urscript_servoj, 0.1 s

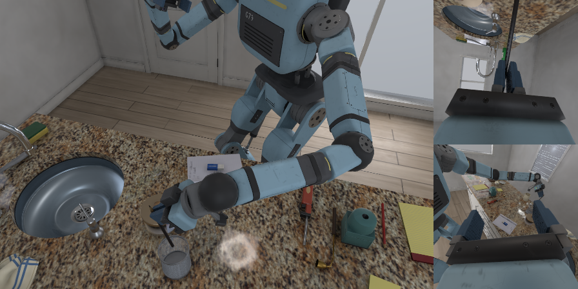R joints 47 24 -25 122 -73 64 -45, 447 -61 483, -15 99 -7, 91 17 38, 94. L joints 53 55 -36 70 -87 64 139, 754 546 257, 59 -47 -66, 62 78 0, 7. Torso joints 425. Camera 820 933 834, -34 -64 -69, -88 47 0
servoj([0.8278, 0.4148, -0.4406, 2.1318, -1.2737, 1.1141, -0.7890]) # right
rq_move(0) # right
servoj([0.9239, 0.9595, -0.6229, 1.2175, -1.5205, 1.1090, 2.4290]) # left
rq_move(235) # left
set_torso([0.425])

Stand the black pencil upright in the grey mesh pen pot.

servoj([0.9003, 0.9486, -0.6248, 1.2029, -1.5184, 1.0845, 2.4058]) # left
rq_move(255) # left
